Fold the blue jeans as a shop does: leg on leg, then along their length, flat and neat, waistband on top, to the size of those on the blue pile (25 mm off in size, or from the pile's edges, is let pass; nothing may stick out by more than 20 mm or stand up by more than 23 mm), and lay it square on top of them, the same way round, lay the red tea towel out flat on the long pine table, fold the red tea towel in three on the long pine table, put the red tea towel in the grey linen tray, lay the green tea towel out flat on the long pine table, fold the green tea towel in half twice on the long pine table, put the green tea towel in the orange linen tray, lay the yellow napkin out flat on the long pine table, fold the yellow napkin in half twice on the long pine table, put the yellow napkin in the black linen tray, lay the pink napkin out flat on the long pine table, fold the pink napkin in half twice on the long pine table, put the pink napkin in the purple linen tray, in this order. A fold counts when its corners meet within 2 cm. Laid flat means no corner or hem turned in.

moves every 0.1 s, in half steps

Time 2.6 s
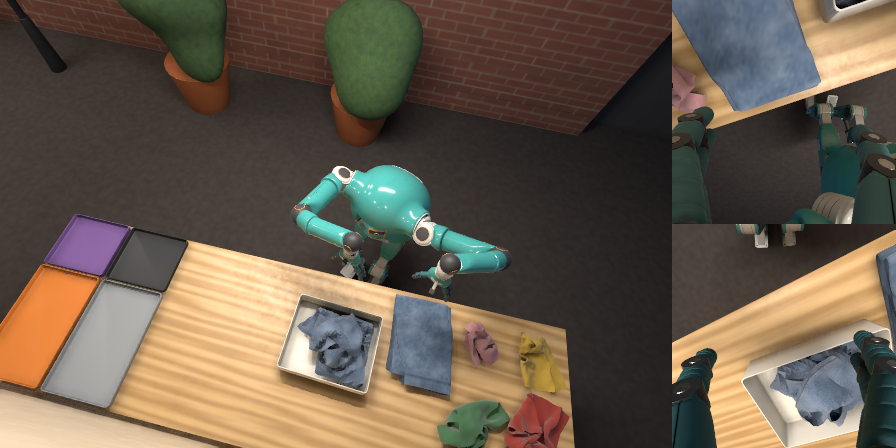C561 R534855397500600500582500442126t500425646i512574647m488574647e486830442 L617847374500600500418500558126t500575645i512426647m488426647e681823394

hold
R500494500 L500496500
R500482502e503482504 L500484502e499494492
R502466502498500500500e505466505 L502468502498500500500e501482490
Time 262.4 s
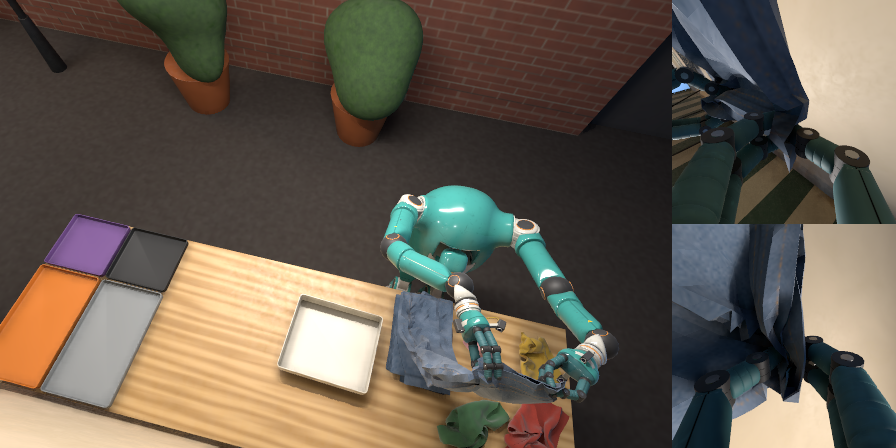C561 R600713277504473404507404528001t500491643i512509648m488509649e567776382 L635714269416471453554471421000t500507644i512492646m488496646e700780349

R500488500 L502486500
hold
R502498502498500500500
hold
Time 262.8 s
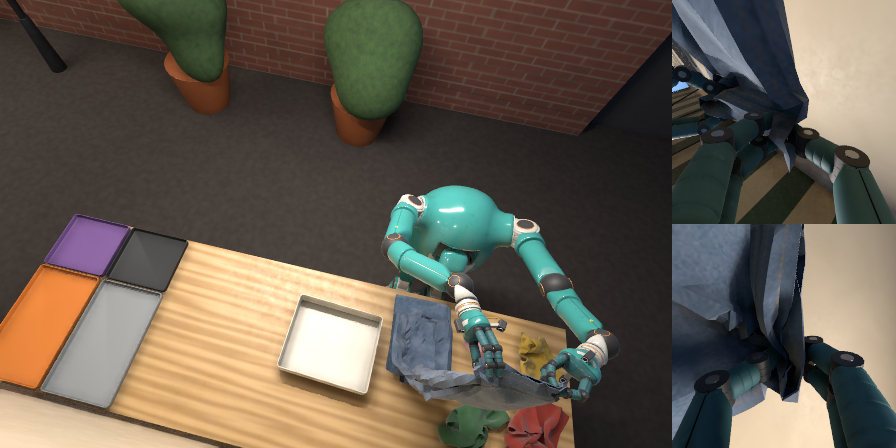C561 R601712277504471404507405529001t500491643i512509648m488509649e568776382 L635712269417470454554470422000t500507644i512492646m488496646e699778351

hold
hold
hold
hold
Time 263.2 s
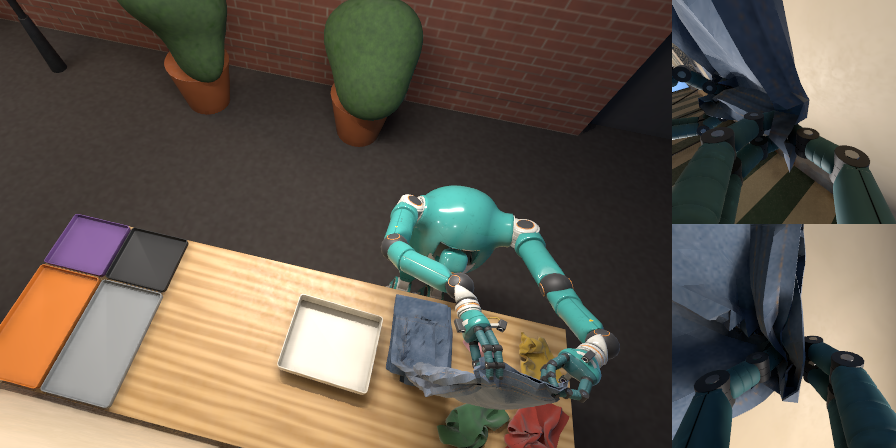C561 R601712277504471404507405529001t500491643i512509648m488509649e568776382 L635712269417470454555470422000t500507644i512492646m488496646e699778351

hold
hold
hold
hold
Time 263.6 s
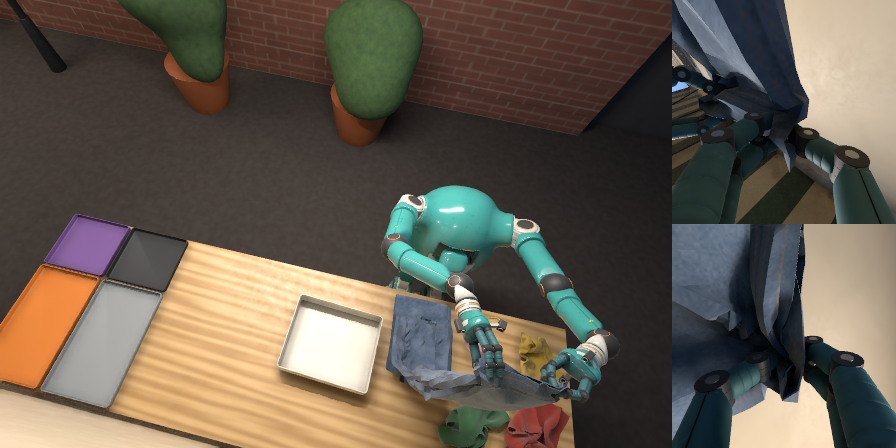C561 R601712277504471404507405529001t500491643i512509648m488509649e568776382 L635712269417470453555470422000t500507644i512492646m488496646e699778351

hold
hold
hold
hold
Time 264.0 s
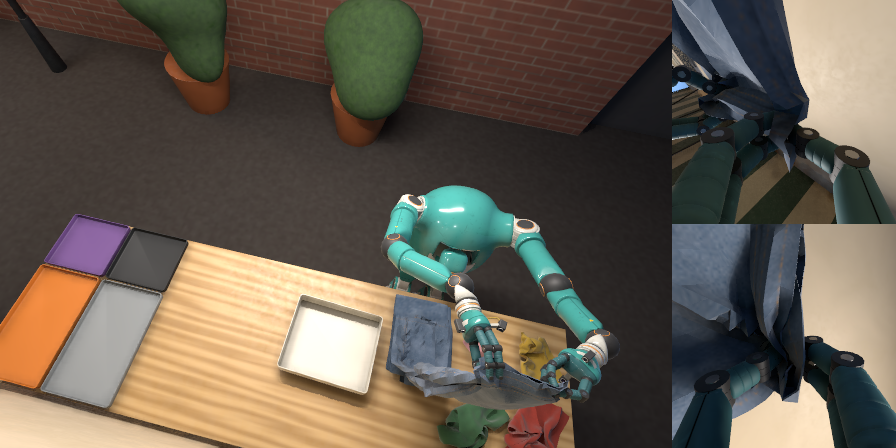C561 R601712277504471404507405529001t500491643i512509648m488509649e568776382 L635712269417470453555470422000t500507644i512492646m488496646e699778351

hold
hold
hold
hold
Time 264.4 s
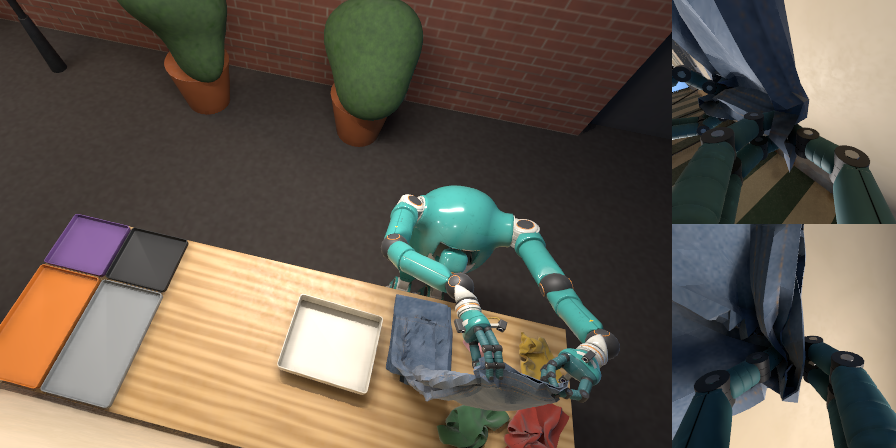C561 R601712277504471404507405529001t500491643i512509648m488509649e568776382 L635712269417470453555470422000t500507644i512492646m488496646e699778351

hold
hold
hold
hold
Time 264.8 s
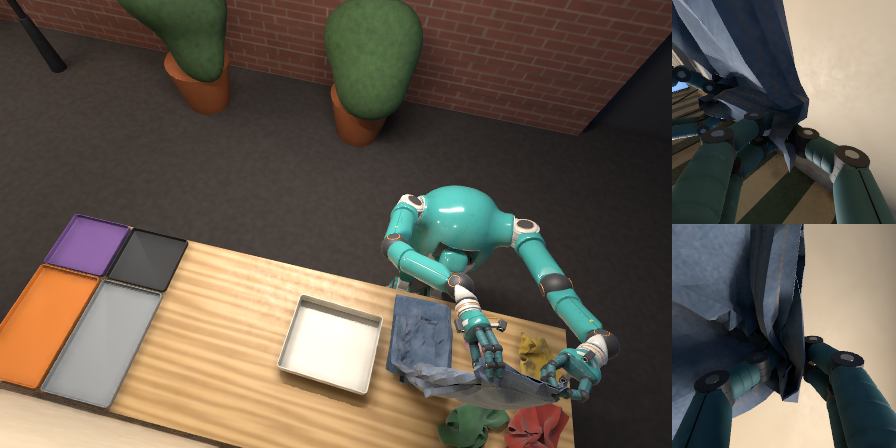C561 R601712277504471404507405529001t500491643i512509648m488509649e568776382 L635712269417470454555470422000t500507644i512492646m488496646e699778351

hold
hold
hold
hold
